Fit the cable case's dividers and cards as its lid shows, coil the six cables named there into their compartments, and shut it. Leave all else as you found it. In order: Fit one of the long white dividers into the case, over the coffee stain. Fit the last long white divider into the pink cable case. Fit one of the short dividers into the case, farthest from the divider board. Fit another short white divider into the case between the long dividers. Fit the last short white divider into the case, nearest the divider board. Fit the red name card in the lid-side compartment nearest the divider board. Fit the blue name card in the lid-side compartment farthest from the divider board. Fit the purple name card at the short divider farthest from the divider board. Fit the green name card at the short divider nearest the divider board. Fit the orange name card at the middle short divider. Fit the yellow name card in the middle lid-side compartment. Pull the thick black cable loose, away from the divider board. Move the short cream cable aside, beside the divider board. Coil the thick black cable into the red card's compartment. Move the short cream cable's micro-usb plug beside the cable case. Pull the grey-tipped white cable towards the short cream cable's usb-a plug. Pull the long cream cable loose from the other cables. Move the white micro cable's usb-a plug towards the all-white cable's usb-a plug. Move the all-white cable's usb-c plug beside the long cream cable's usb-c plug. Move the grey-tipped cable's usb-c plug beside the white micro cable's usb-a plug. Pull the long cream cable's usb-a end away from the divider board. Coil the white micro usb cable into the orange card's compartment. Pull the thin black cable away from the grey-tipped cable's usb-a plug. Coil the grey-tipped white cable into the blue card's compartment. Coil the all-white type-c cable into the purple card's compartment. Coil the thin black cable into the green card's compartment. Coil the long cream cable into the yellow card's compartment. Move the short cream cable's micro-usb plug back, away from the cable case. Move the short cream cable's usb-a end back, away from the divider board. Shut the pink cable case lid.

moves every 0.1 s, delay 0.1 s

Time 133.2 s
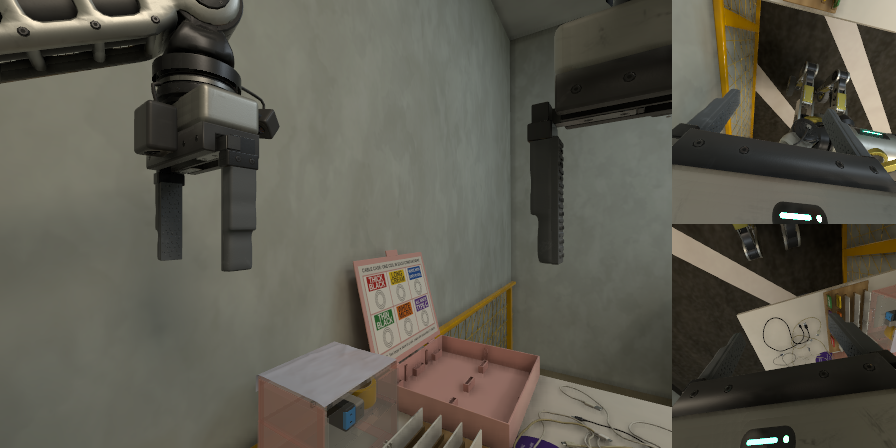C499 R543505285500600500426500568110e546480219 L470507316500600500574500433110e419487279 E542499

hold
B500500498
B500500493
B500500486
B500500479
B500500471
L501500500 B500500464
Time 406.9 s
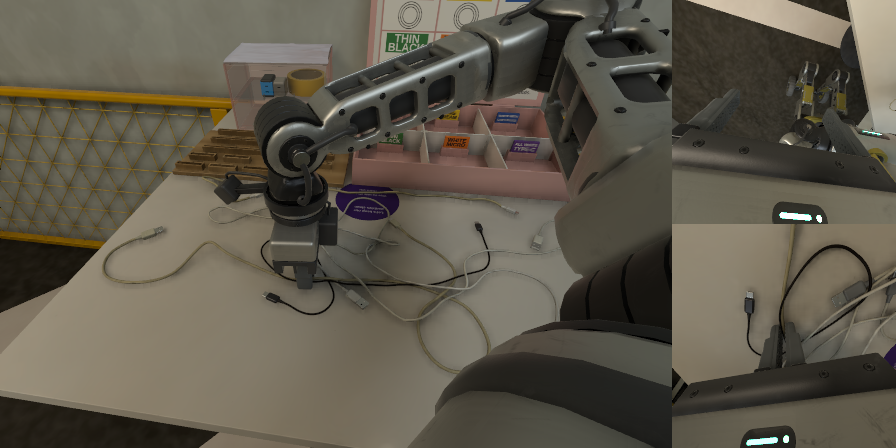C542 R488588318501600500504500600003e556516336 L404488211500600500577500564110e434468155 E460542

hold
R500498500
R500486499
R500473497500501500500
R501466489500502500500e502482495
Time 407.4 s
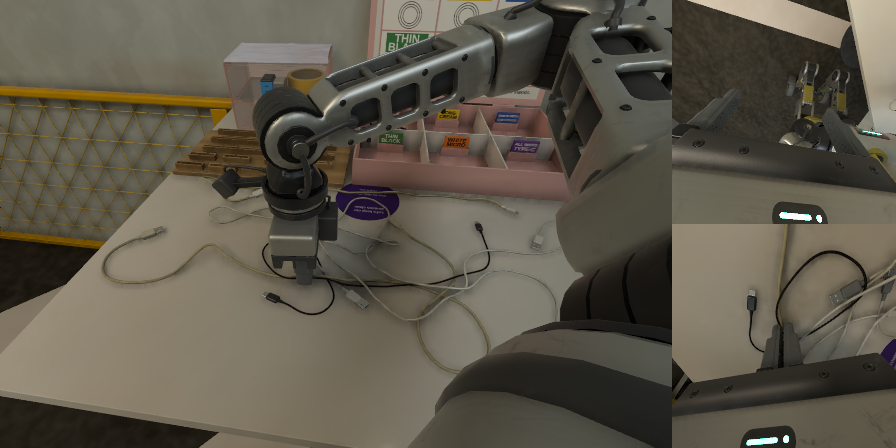C542 R488584318500600500504500600003e556515336 L404488211500600500577500564110e434468155 E460542

R502467480500504500500e500481495
R502477470500504500500
R502490463500503500500
R501499465500502500500
R501502473500502500500
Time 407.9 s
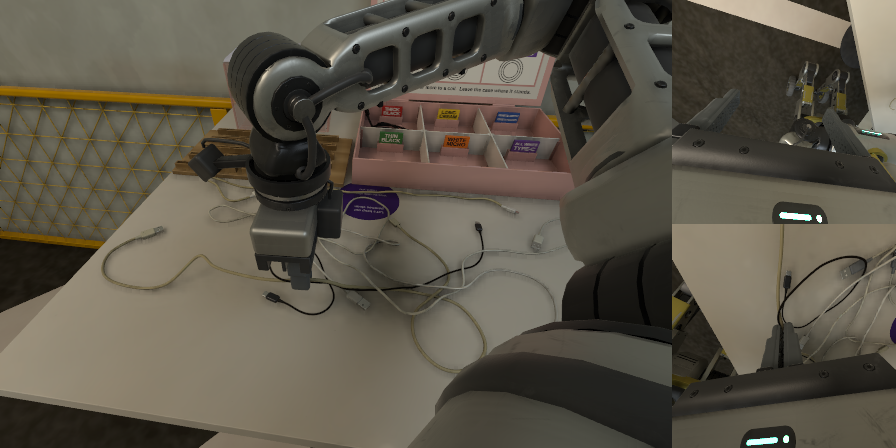C542 R489573304500600500510500599003e555507334 L404488211500600500577500564110e434468156 E460542

R500502485
hold
R500500500
hold
R500501498500500499500
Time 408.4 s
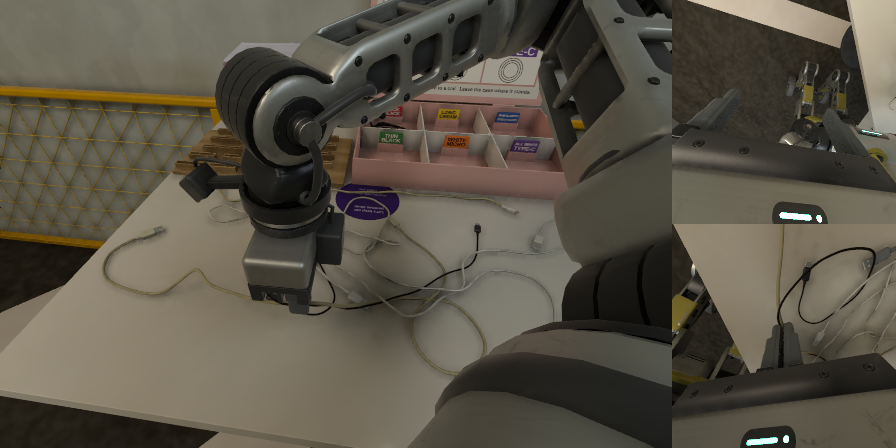C542 R489573299500600500511500599003e551506334 L404488211500600500577500564110e434468156 E460542

R499505488499501497500
R499512476498502496500
R499520470498502495500
R500527471498502495500
R501527479498501496500e468507500
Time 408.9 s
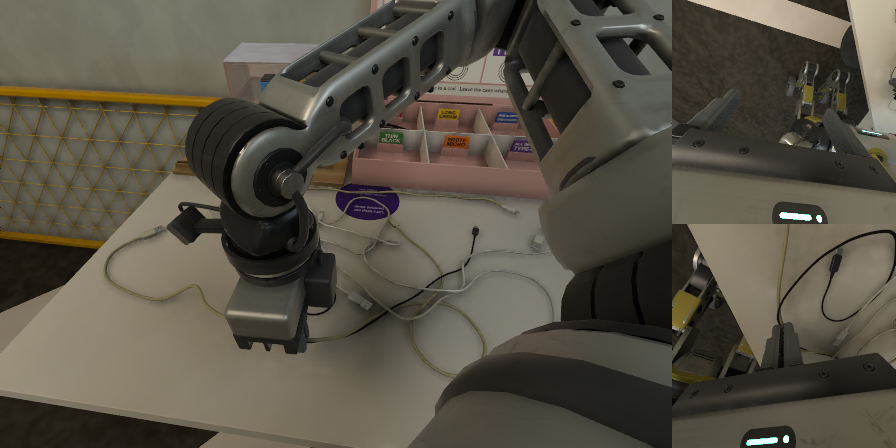C542 R489580289507600498514501599003e541506335 L404488211500600500577500564110e434468156 E460542

R501523488499501498519
R500513495
hold
hold
R500498500
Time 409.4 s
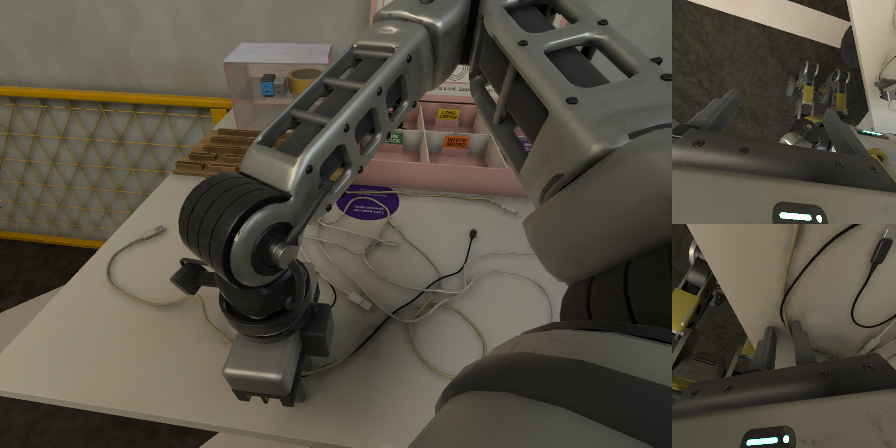C542 R489588284509599497515502599022e531509336 L404488211500600500577500564110e434468155 E460542

R500491500
R500482500
R500473500500500499500
R500470500
R499475500
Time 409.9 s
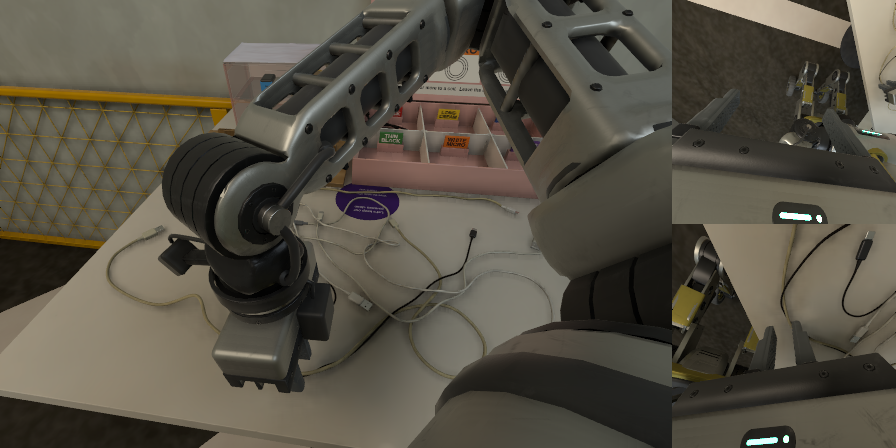C542 R489579284510599497515502599022e533505335 L404488211500600500577500564110e434468155 E460542

R500483500
R500491500
R500497500
hold
hold
R507498510501506501505
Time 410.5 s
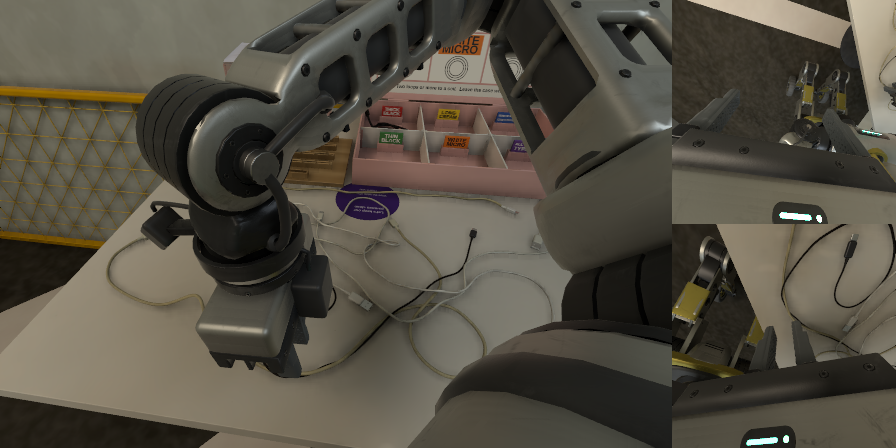C542 R489572284510599497515502599022e535502334 L404488211500600500577500564110e434468155 E460542

R514496521501514502500
R522494532502521503500e556505498
R527492538503526504500
R530492541504528504500
R529496540503527504500
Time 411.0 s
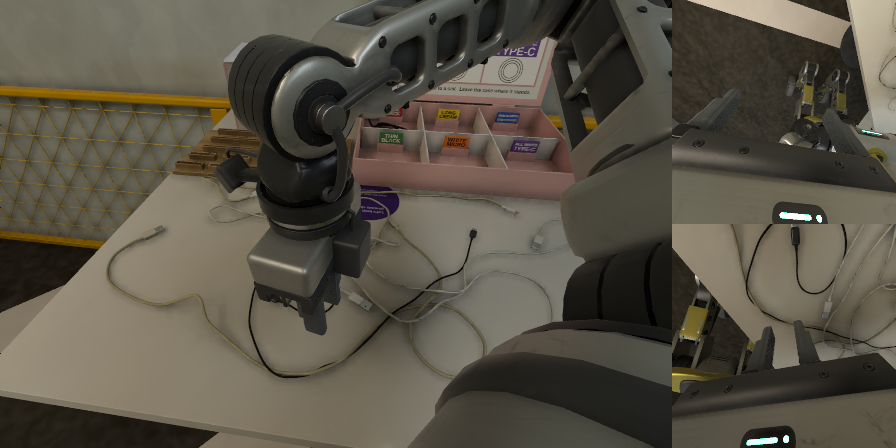C542 R497570296505600497542501591027e557505333 L404488211500600500577500564110e434468155 E460542

R521510530502520502500
R512524517502512501500
R504527507
R501522502
R500512500
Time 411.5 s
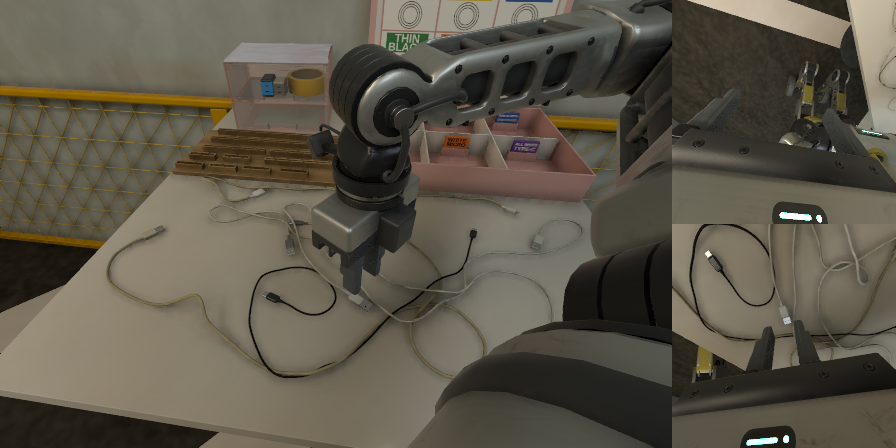C542 R507577309500600500568500574027e576516328 L404488211500600500577500564110e434468155 E460542

R500504500
hold
hold
R497506503500497500494
R493512506500494500500
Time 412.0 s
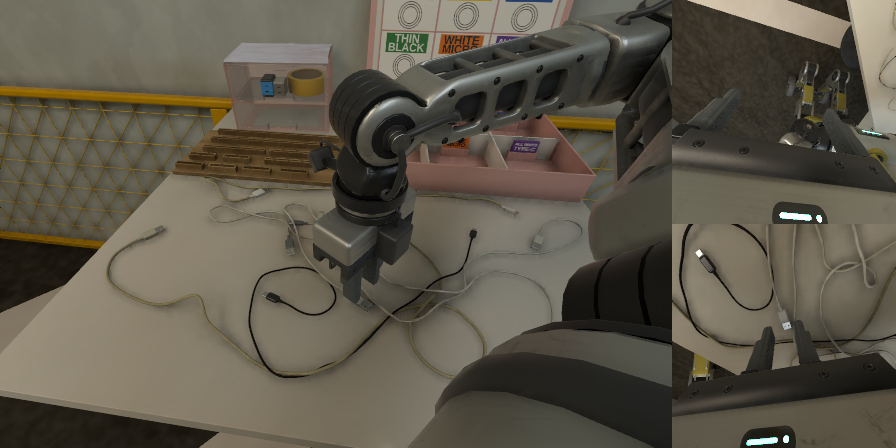C542 R507580309500600500567500574027e576517329 L404488211500600500577500564110e434468155 E460542

R492515507500493500500
R493514505500494500500e493499505
R496512502e494499503
R499510501
hold
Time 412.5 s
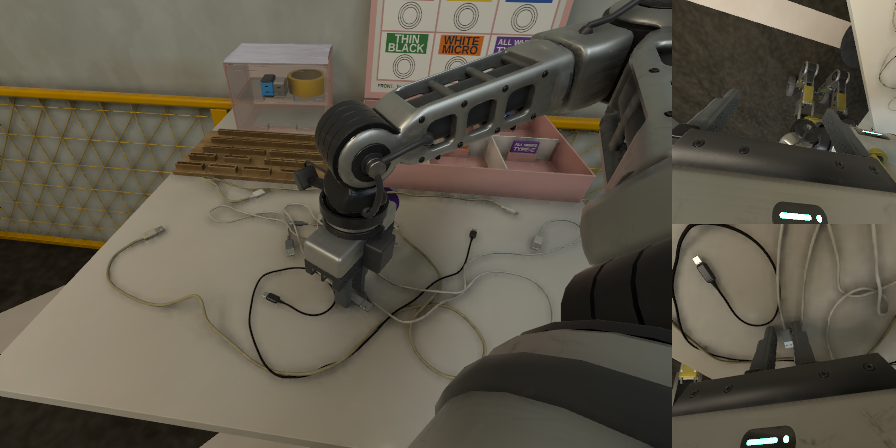C542 R504587312500600500560500580021e572517331 L404488211500600500577500564110e434468155 E460542

R500501500500500500479
R500501500
R500501500
hold
R500499500
R500487500500500501500
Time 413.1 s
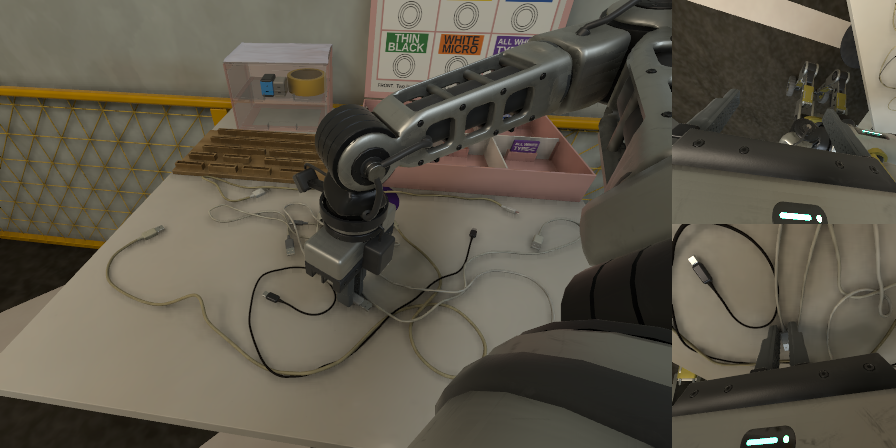C542 R504588312501600500560499580012e571518331 L404488211500600500577500564110e434468156 E460542

R499472502
R499459509503500503500
R498452518506501505500
R498447525508501508500
R497444530510501510500e518494488
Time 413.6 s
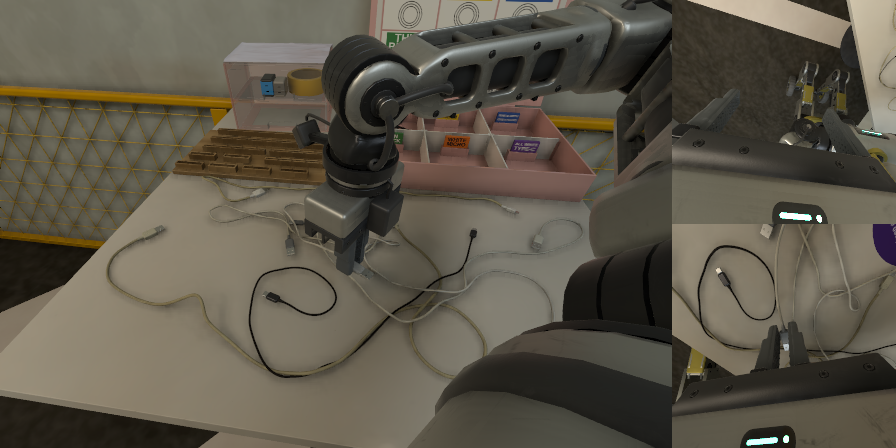C542 R503572316496600505560499580012e576515328 L404488211500600500577500564110e434468156 E460542

R498443531512501513500e518497487
R499442530514502515500e519500487
R501441530516502518500
R502439529518502521500
R505438527519503522500
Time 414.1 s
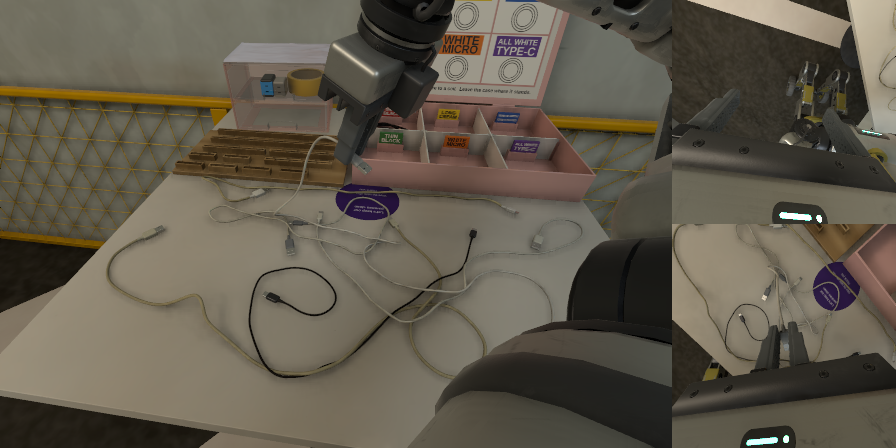C542 R503541332472592527563497578012e586515321 L404488211500600500577500564110e434468156 E460542

R508438526519503523500
R514439525518503522500
R520440523517504522500
R527442519516505521500
R533445516515505520500
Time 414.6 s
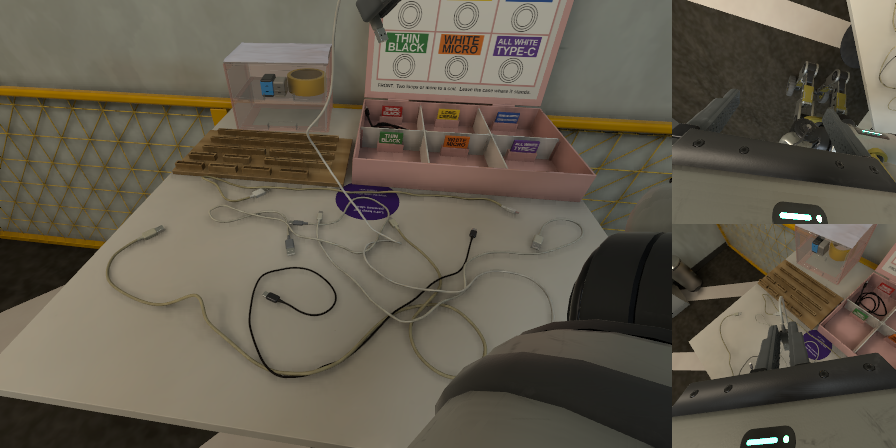C542 R509508345442560555568499573012e594523315 L404488211500600500577500564110e434468155 E460542

R540449515514505518500
R546456514513506516500
R554472512510509512500
R560489509507511508500
R562506507503513502500
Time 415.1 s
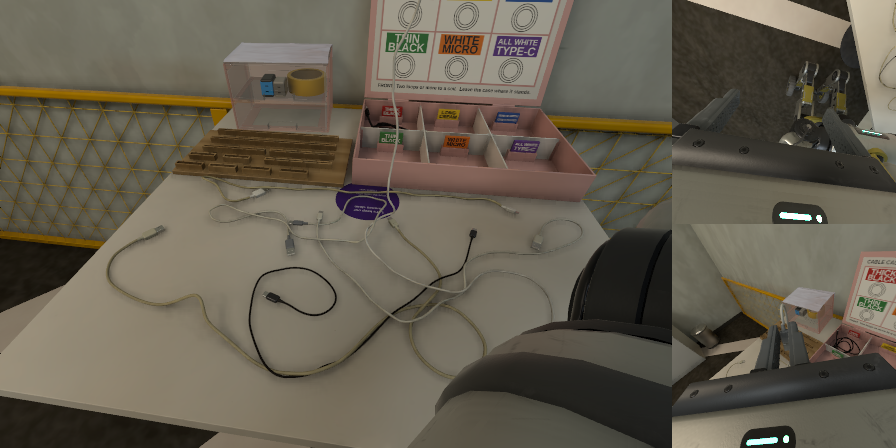C542 R531484353436525573576504565012e600534309 L404488211500600500577500564110e434468155 E460542

R560520505499513497500
R556533503494513492500
R553543501490513489500e508519476
R549548499486512487500
R547551497484511485500e512509468
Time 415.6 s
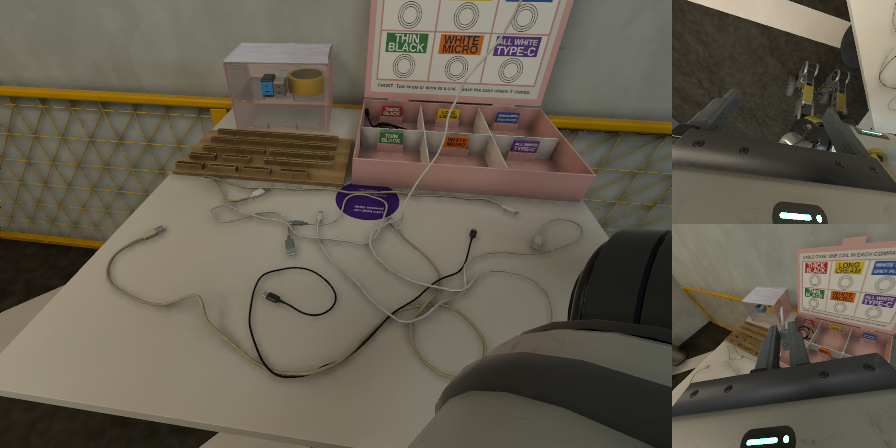C542 R563496355457532584589500546012e604548298 L404488211500600500577500564110e434468155 E460542

R545553495481510485500e516501458
R544554493479509484500e519491449
R542554490477508484500e518480445
R539555486475506483500e513476454
R533557479471501482500e509472463
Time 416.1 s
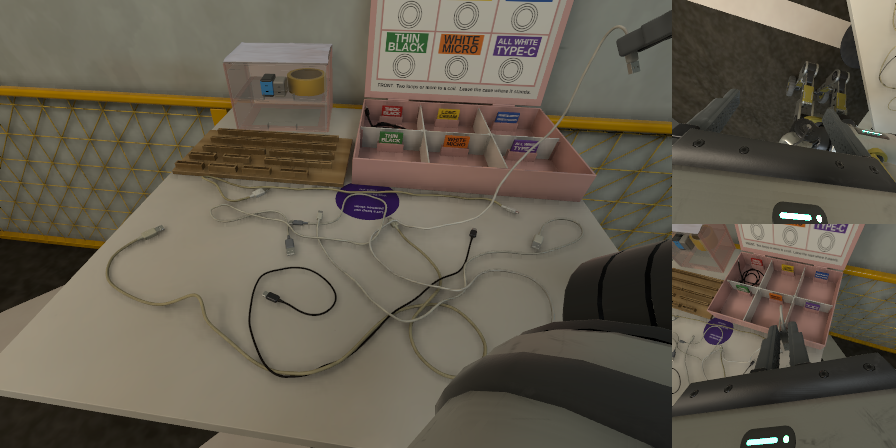C542 R586525352485568571594488532012e612547275 L404488211500600500577500564110e434468156 E460542

R525559473468497482500e506467471
R517557468468497485500e503467479
R510554466471499489500e501478487
R504548468478504495500e500491488
R499542472485510500500e499501490
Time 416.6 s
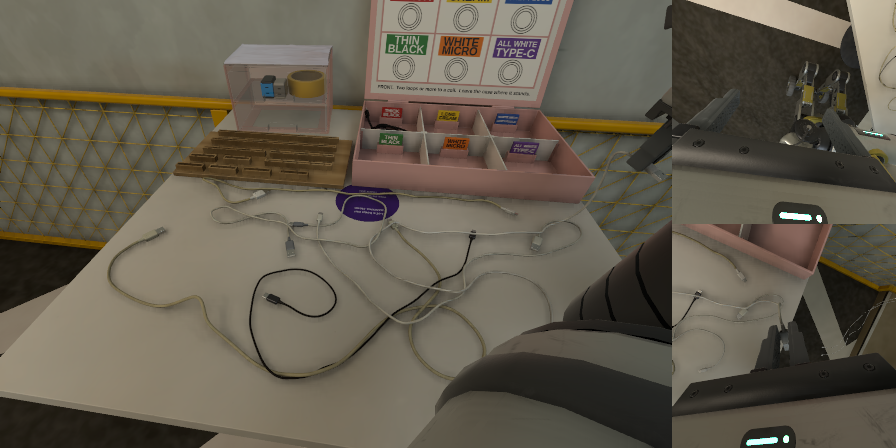C542 R599555337508596525589481542012e614533261 L404489211500600500577500564110e434468155 E460542

R495539475491516503500
R494539476494519506500
R493539477495520507500
R493537478496520507500e496511481
R495526484497515504500e497509486
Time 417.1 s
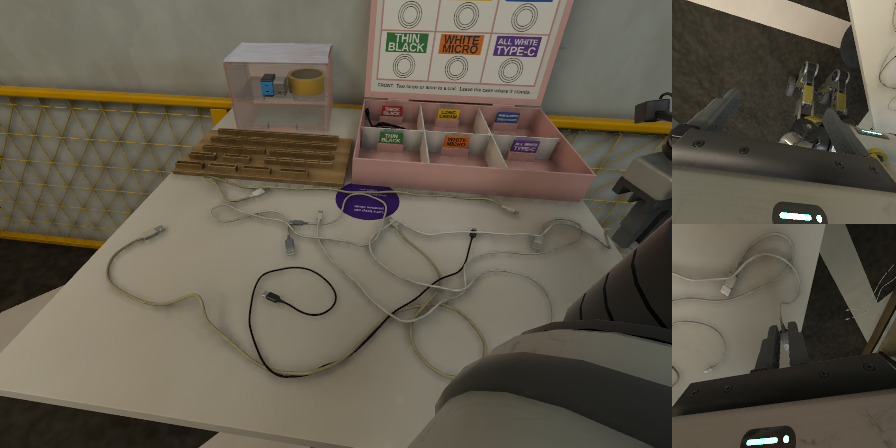C542 R597576323506600505598493519012e613534252 L404488211500600500577500564110e434468156 E460542

R496515490498509503500
R497510494499505502500e500475495
R498510495499505502512e499439499
R499507496499504501500e497439503
R500503498e497470503
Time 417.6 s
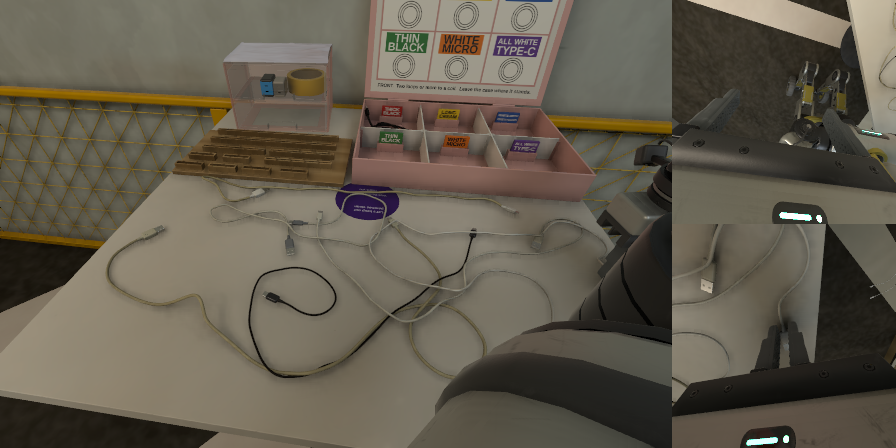C542 R595586317501600500600499501018e612525248 L404488211500600500577500564110e434468156 E460542

hold
hold
R500498501e501507499
R500495501e502517497
R500492501e502524497
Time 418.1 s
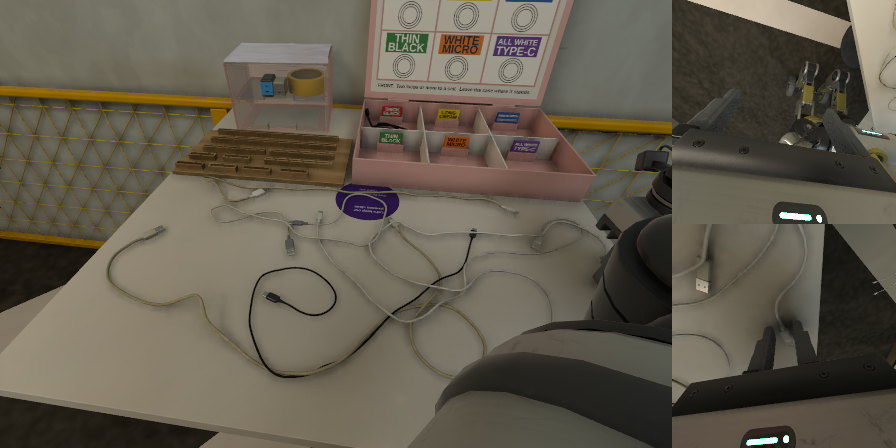C542 R595587317500600500600500499024e612518248 L404488211500600500577500564110e434468155 E460542

R500492501e502543498 Le500501500
R500492500e498567504
R500490499e494572508
R500482498e497533508
R500474499e503490505
